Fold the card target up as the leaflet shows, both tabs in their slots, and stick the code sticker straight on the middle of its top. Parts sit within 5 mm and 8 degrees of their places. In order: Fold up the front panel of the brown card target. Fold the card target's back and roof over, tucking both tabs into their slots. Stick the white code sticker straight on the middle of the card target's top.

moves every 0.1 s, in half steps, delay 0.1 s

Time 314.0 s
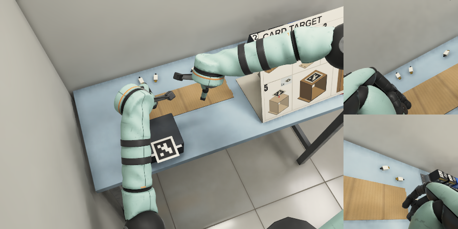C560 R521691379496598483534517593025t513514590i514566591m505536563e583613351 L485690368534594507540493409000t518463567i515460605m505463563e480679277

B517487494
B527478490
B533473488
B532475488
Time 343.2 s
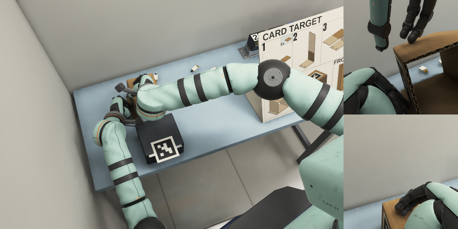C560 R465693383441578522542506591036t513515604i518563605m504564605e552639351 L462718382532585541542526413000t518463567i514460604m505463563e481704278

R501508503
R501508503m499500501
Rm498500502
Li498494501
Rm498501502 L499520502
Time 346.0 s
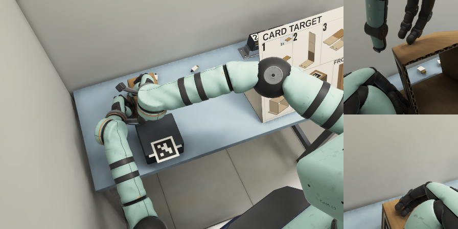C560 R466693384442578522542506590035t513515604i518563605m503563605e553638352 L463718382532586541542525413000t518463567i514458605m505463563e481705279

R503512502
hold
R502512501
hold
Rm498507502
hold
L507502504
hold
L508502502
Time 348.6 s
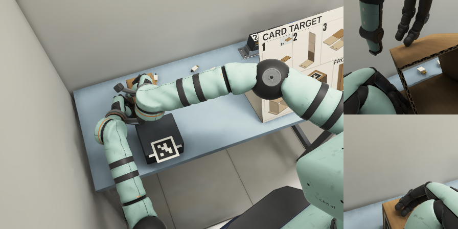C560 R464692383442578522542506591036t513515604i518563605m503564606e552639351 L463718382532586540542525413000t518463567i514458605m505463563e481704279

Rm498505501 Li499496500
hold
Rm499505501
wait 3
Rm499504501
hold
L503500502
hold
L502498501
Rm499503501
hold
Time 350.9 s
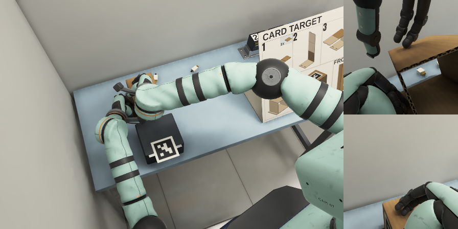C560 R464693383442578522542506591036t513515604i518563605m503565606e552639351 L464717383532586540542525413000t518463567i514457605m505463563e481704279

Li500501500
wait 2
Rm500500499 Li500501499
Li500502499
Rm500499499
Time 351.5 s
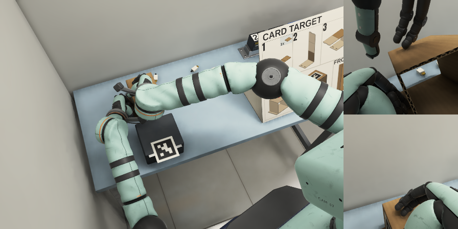C560 R464693383442578521542507591036t513515604i518563605m503564606e552639351 L464717383532586540542525413000t518463567i514459605m505463563e481704279

L504496498
hold
hold
hold
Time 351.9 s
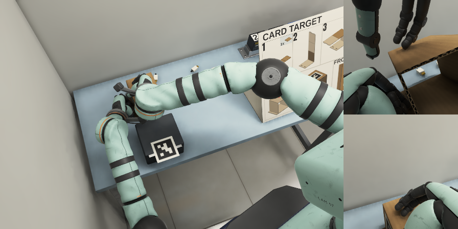C560 R464693383441578521542507591036t513515604i518563605m503563605e552639351 L464717383532586540542525413000t518463567i514459604m505463563e481705279

R517470510493500508500t500501500 L501494503488500497500
R534444517486498517500i500499500 L499492506475500495500
R547438511478496522500m500499500 L501494505470504496500
R553438501472496521500m501500500 L504496505469508498500
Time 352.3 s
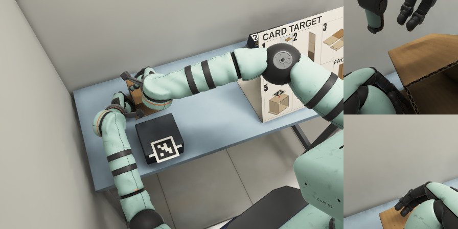C560 R470684385433573513540520590034t513516604i518563605m503563605e562631361 L463717383535590526542510410000t518463567i514460604m505463563e479699284

R555446485469498521500m500499500 L502498504470510499500
R555458472467498520500 L502502501473510498500
R553468464467498518500t500504500i500497500m500498500 L503504499481506501500
R551474460466498515500t500501500i500499500m500499500 L504506498491502504500i499497501
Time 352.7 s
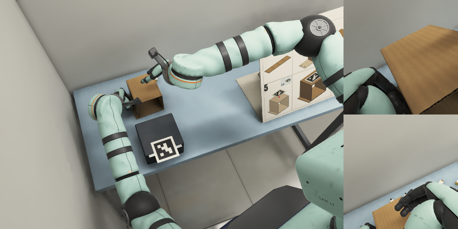C560 R481674380422563496533546582033t513516604i518562605m503562605e579626373 L463718383537593506536492407000t518463567i515462604m505463563e477690292

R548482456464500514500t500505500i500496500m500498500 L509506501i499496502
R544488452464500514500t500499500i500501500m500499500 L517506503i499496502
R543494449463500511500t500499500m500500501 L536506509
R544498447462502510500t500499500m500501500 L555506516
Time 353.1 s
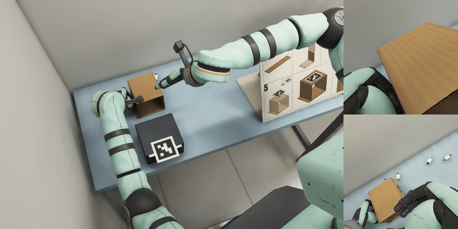C560 R491671369416551482528569567030t513518604i518561605m503561605e592628379 L467718384536593505536492407000t518463567i515464603m505463563e479690293

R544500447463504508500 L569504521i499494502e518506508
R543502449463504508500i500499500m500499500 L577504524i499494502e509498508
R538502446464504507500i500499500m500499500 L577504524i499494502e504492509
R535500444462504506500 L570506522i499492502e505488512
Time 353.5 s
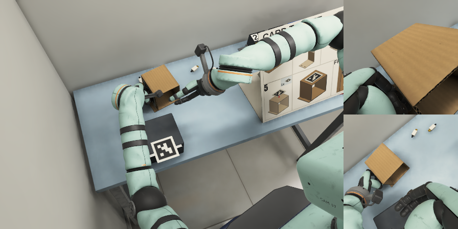C560 R500671357412539473524586545030t513518604i518561605m503561605e601634382 L482718390535594505536492407000t518463567i515464603m505463563e481690295

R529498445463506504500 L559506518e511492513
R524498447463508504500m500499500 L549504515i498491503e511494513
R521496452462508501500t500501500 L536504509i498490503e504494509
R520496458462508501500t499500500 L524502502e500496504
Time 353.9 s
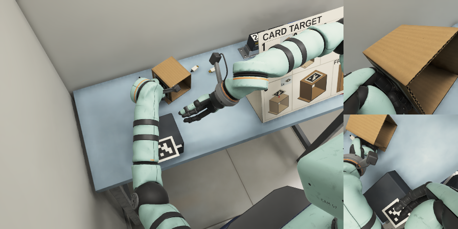C560 R506671346409528469524596517030t513518604i518560605m503560605e605641383 L492718393535594505536492407000t518463567i515462604m505463563e482688297

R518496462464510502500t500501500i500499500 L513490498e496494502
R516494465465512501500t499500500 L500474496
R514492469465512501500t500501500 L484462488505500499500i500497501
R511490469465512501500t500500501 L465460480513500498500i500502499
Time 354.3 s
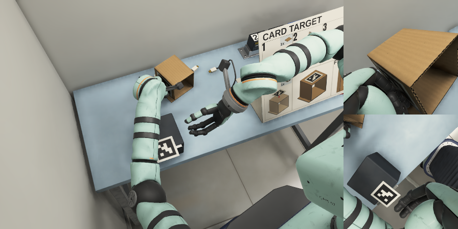C560 R509670339406519471523597488028t512518604i518560605m503560605e608648384 L492713392535593506536493407000t518463567i514456606m505463563e479687296

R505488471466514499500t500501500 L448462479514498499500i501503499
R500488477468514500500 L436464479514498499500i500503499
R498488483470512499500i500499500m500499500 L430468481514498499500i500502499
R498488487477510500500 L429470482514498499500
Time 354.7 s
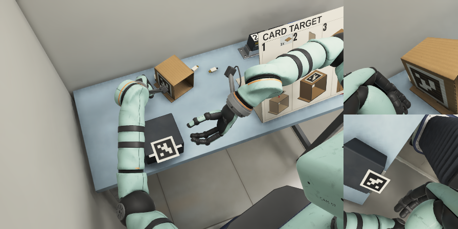C560 R509667335403513478521590462027t513519604i518559605m503560605e608654384 L478706389536592517537503407000t518463567i514459605m505463563e472688289

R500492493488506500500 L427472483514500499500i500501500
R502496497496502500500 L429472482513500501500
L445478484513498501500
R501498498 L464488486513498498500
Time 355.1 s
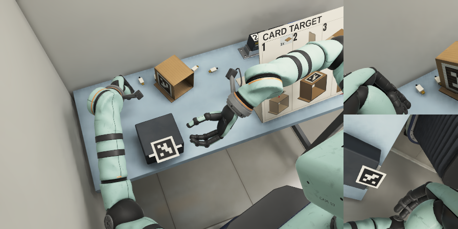C560 R509667334403512480520588456027t513519604i518559605m503559605e608656383 L463701386536589527538513408000t518463567i514460605m505463563e467686284

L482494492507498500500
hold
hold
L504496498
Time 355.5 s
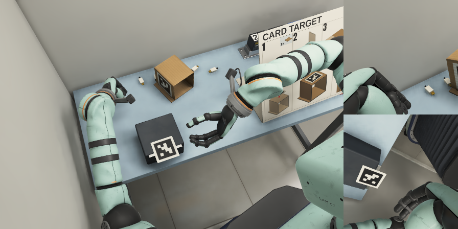C560 R509667334403512480520588456027t513519604i518559605m503559605e608656383 L460700385536588530538516409000t518463567i514460605m505463563e466687283

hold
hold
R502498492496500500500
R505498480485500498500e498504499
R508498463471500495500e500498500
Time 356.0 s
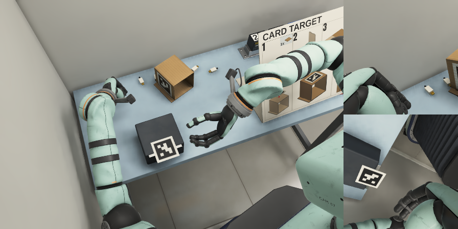C560 R509667333403511479520586454027t513519604i518559605m503559605e608656383 L460700385536588530538516409000t518463567i514460605m505463563e466687282

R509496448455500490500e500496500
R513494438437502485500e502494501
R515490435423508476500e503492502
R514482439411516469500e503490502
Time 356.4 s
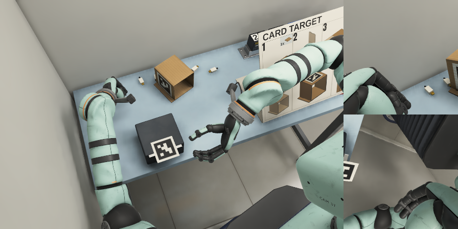C560 R511667321403512477526559423027t513519604i518559605m503559605e608654384 L460700385536588530538516409000t518463567i514460605m505463563e466687283

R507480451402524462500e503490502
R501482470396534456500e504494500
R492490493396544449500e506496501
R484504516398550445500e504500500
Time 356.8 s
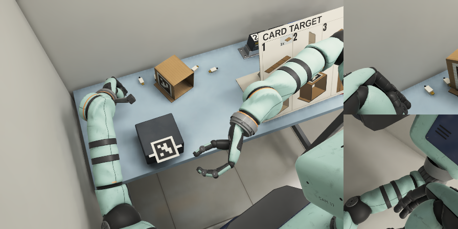C560 R512664314405527485510482402027t513519604i518559605m503559605e609649384 L460700385536588530538516409000t518463567i514460605m505463563e466687283

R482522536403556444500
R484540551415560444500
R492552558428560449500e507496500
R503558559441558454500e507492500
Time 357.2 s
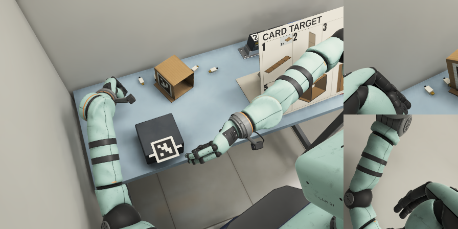C560 R509672322419559493455431444026t513519604i518559605m503559605e610648384 L460700385536588530538516409000t518463567i514460605m505463563e466687283

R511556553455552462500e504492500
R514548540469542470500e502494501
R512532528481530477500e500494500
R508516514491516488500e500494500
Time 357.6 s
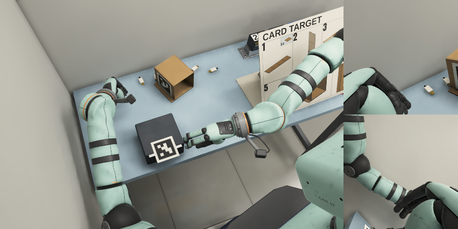C560 R511684333436577497424436488026t513519604i518559605m503559605e611647384 L460700385536588530538516409000t518463567i514460605m505463563e466687283

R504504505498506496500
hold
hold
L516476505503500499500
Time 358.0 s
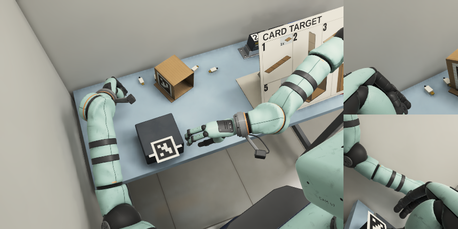C560 R512686334438579498422438493026t513519604i518559605m503559605e611647384 L460700385536588530538516409000t518463567i514460605m505463563e466687283

L531454511505498499500
L548450521505498499500
L565456531505498499500
L578466536505498499500
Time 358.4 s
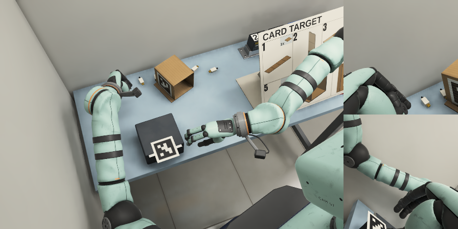C560 R512686334438579498421438493026t513519604i518559605m503559605e611647384 L468692389536587534540518410000t518463567i514460605m505463563e468685287

L583478536505498499500
L581490535507498500500
L577500535508498498500
L573512533506498497500
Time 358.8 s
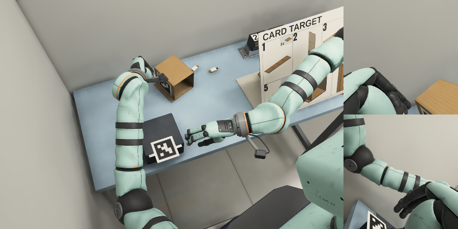C560 R512686334438579498422438493026t513519604i518559605m503559605e611647384 L486689398537585538541522412000t518463567i514460605m505463563e476686294

L568520530505498499500
L552522521507498500500e525508512
L533522510505498499500e506504501
L515518502e501504498
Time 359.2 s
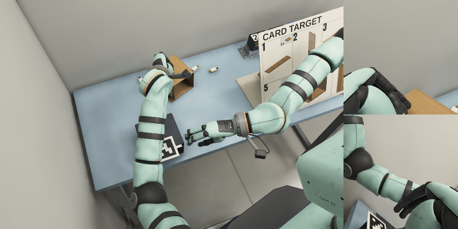C560 R512686334438579498422438493026t513519604i518559605m503559605e611647384 L499693404537583542543525413000t518463567i514460605m505463563e482688296

L504514498503500499500e502504497
L500508493
L502502485
L508500474
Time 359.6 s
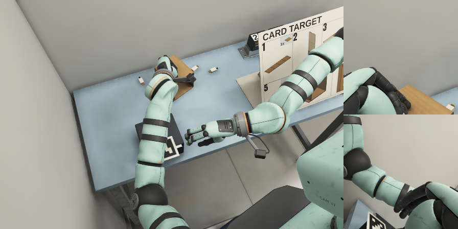C560 R512686334438579498422438493026t513519604i518559605m503559605e611647384 L501696404537582544543526414000t518463567i514459605m505463563e482690295

L512500463
L514500460
L513500461
L513500470
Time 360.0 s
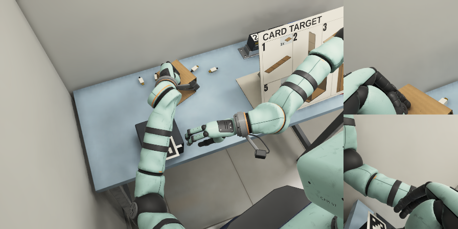C560 R512686334438579498422438493026t513519604i518559605m503559605e611647384 L503696397537582544543527414000t518463567i514459605m505463563e481695289

L510496483
L505480491i500502499
L499464495
L479460492497500501500i500499500
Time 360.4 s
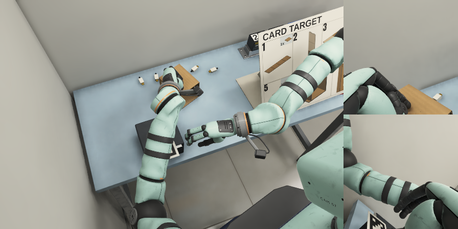C560 R512686334438579498422438493026t513519604i518559605m503559605e611647384 L505694394537582544543526414000t518463567i515461604m505463563e480695289

L458462489i500499500
L441466491i500499501
L428472493497502501500
L421476496
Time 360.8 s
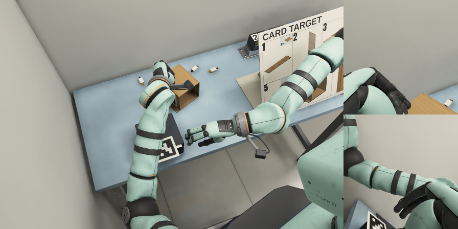C560 R512686334438579498422438493026t513519604i518559605m503559605e611647384 L494687392537583542543525413000t518463567i515460605m505463563e473689288

L422478499499500502500
L421478501499500502500
L422482503
L437486505499500502500
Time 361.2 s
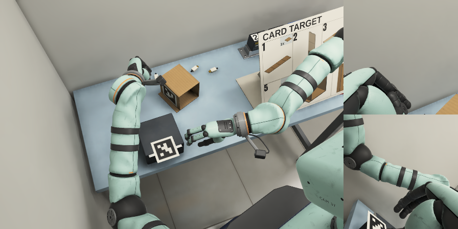C560 R512686334438579498422438493026t513519604i518559605m503559605e611647384 L476683393537584541542524413000t518463567i515460605m505463563e467682288

L456492504496500502500
L476494502
hold
L502496497502500501500
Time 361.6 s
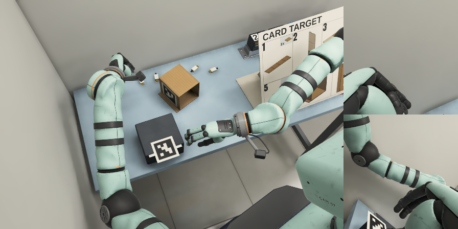C560 R512686334438579498422438493026t513519604i518559605m503559605e611647384 L468682394536585539542523412000t518463567i515460605m505463563e466679289

L502496497
hold
hold
hold
R499516497499500509500
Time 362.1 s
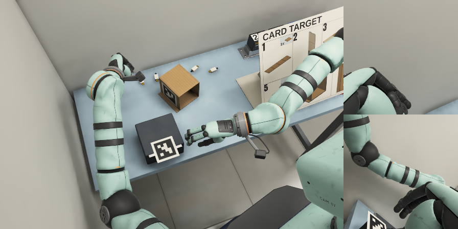C560 R512686334438579498422438493026t513519604i518559605m503559605e611647384 L468682394536584540541524412000t518463567i515460605m505463563e466679289

R493536496500500516500
R485548494498500520500
R474552492498500520500e495600481
R465544493499502518500e485584478
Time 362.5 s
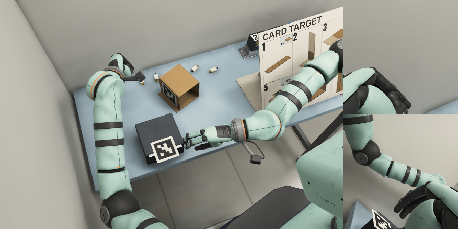C560 R509695334430571497429430494027t513519604i518559605m503559605e612667382 L468682394536584540541523412000t518463567i515460605m505463563e466679289

R456534496500500516500e479570476
R459518495
R468504495
R483498497
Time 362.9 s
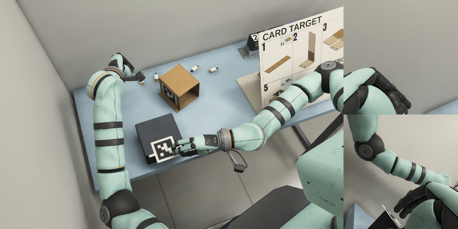C560 R500701333424565497436424494027t513519604i518559605m503559605e606676378 L468682394536584540541523412000t518463567i515460605m505463563e466679289

hold
hold
Rt500502500i500497500m500497500
Rt500505500i500495500m500495500
Ri500495500m500495500
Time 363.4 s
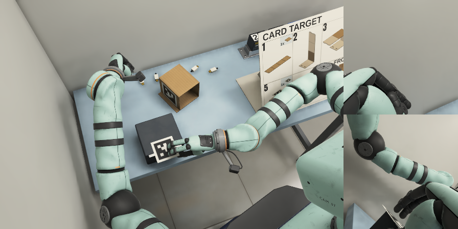C560 R498701333424565497436424494025t513520604i518557605m503558605e606676378 L468682394536584540541524412000t518463567i515460605m505463563e466679289

Rt500504500i500495500m500495500
Rt500504500i500495500m500495500
Rt500504500i500495500m500495500
Rt500504500i500495500m500494500
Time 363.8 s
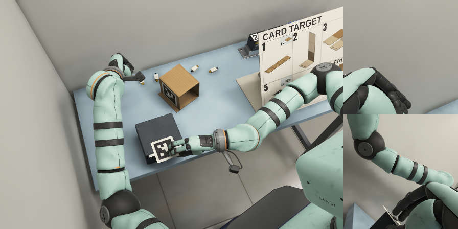C560 R498701333424565497436424494013t513525604i518551605m503551606e606676378 L468682394536584540541524412000t518463567i515460605m505463563e466679289

Rt500504500i500494500m500494500
Rt500504500i500494500m500494500
Rt500504500i500494500m500499500
Rt500504499i500496499m500497499
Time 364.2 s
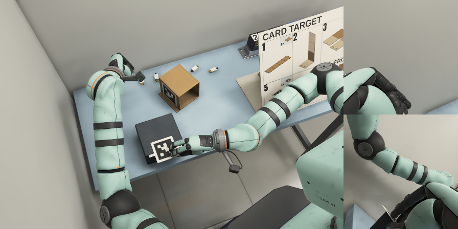C560 R498701333424564497436424494005t513529605i518546606m503547607e606676378 L468682394536584540541524412000t518463567i515460605m505463563e466679289

Rt501507497i499495497m500496497
Rt501509497i499494497m500493497
Rt501509498i499493498m500492497
Rt501508498i500493498m501491497
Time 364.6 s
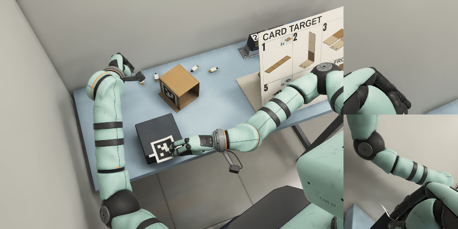C560 R498701333423564497436423494000t513533603i517544605m503547606e606676378 L468682394536584540541524412000t518463567i515460605m505463563e466679289

Rt501509497i500492497m501491496
R500494500t501510496i499492496m501490495
R499486502t501511496
R498478503t501511496i499492497
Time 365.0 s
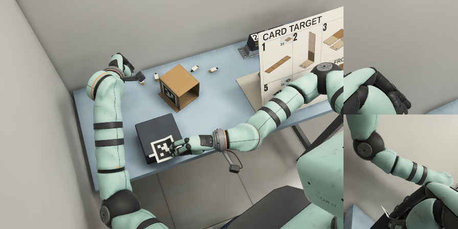C560 R498700333424564497436424494000t513533604i518542605m503545606e605675378 L468682394536584540541523412000t518463567i515460605m505463563e466679289

R497472505t501513495i499490496m500494497
R499464506t500515494i499489495m500498499
R500456504t499517493i499488495m500499500
R500444500501500503500t498520492i500488495m500499500e490458510
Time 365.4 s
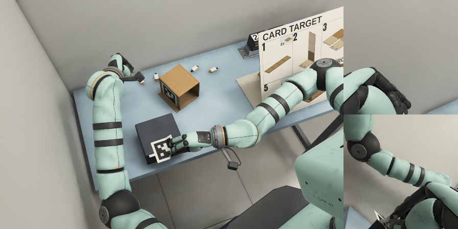C560 R496695334424565497435424494000t515531605i515541605m503538602e604671380 L467682394536584540541523412000t518463567i515460605m505463563e466679289

R501436491t499522490m500498499e485452510
R500428477t502525489i500489495m500497499e479450509
R498434471t502520491i502487494e475454504
R495460481t501516493i501486494
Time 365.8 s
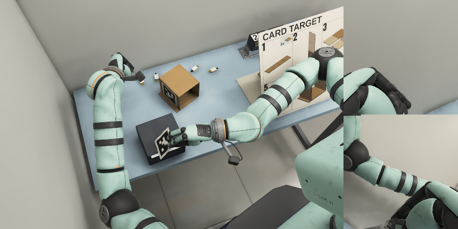C560 R496683332423564497436423494000t514534604i516542605m503540604e600660382 L468681394536584540541524412000t518463567i515460605m505463563e466679289

R497486494
Rt500517493
Rm502494497
Rt500519492
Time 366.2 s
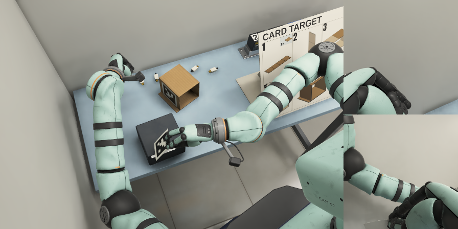C560 R495680330423564497436423494000t515533604i519541605m502540604e599659381 L468682394536584539541523412000t518463567i515460605m505463563e466679289

Ri497487493m502494496
R507490504501504498500t500518492i497488494
R515478518502512497500t500517493m500495497
R521472528506520494500t499516493i497489495
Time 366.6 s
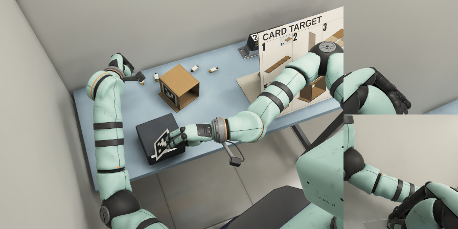C560 R496678331424565499435424495000t515532604i519540605m506540604e600657382 L468682394536584540541524412000t518463567i515460605m505463563e466679289

R525472537507528492500t499516494
R524476546508532491500t499515494i496490495e510460506
R523480552509532489500
R519484555509532489500
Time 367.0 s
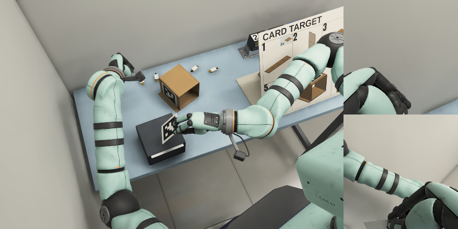C560 R501674341430569518431428506000t514532604i521539604m505540604e602649383 L468682394536584540541524412000t518463567i515460605m505463563e466679289

R518488557508534491500t503513495
R518492557508534491500t503511496i497497499
R515494557510532490500
R511494557510532490500t503511496i497496498e492486498
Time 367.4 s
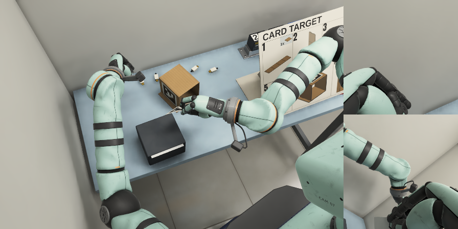C560 R505672355442572538428433519000t512535603i520538604m504539604e604646383 L468682394536584540541524412000t518463567i515460605m505463563e466679289

R506492557508534491500t502511496i497494497m499498499e485486498
R503496559508534491500e480496495
R497504561509534489500e477504496
R492510558509534489500e467510493
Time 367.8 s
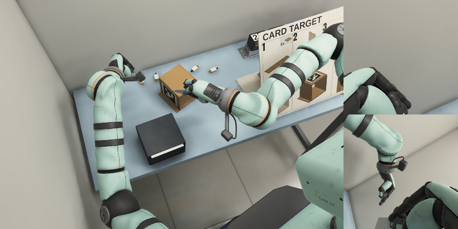C560 R507672369460573555430437533000t511536603i518540605m503540604e600644383 L468682394536584540541524412000t518463567i515460605m505463563e466679289

R489520556508534491500t503511496e461520491
R486526545508530491500e459524490
R486524529507524492500
R490516513505516496500
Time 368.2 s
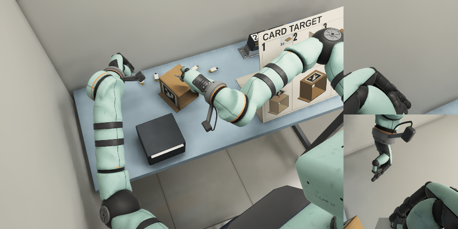C560 R504677380480572566434440545000t511537603i517540605m503540604e592649381 L468682394536584540541523412000t518463567i515460605m505463563e466679289

R498506503503506499500
hold
hold
hold
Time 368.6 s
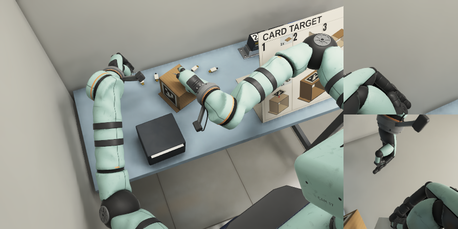C560 R504678382483571568436440547000t511537603i517540605m503540604e590650380 L468682394536584540541524412000t518463567i515460605m505463563e466679289

hold
hold
hold
hold
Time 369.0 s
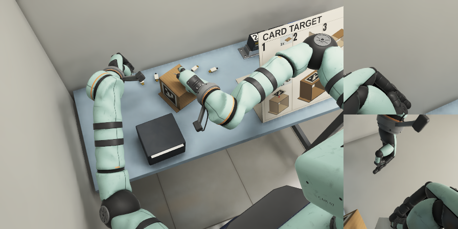C560 R503679382483571568436440547000t511537603i517540605m503540604e590650380 L468682394536584540541523412000t518463567i515460605m505463563e466679289

R502484501 L506498497501508498500
R502474501501498498500 L510502494505516496500
R499484502505490491500 L514504492506516497500
R495496504507480483500 L517504491506516497500
